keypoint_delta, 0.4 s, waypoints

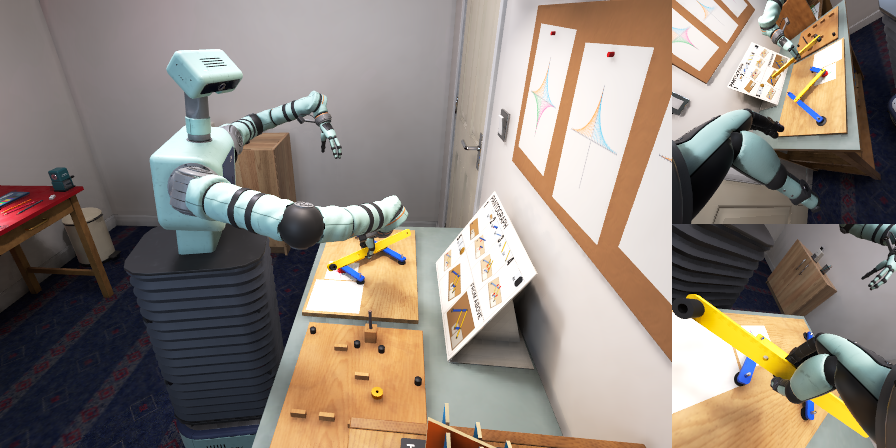R 66 614 966, 0 100 0, -37 0 93, 0, tips 13 35 102, 17 47 104, 4 46 104. L -45 461 1475, 0 100 0, -57 0 82, 81, tips 13 10 103, 18 -89 104, 3 -90 105. Base. Camera 734, -2 46 89, 100 5 0

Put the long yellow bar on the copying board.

R500524522506500496496500502t501502499i500499500m500500500 L500500500 B500500500
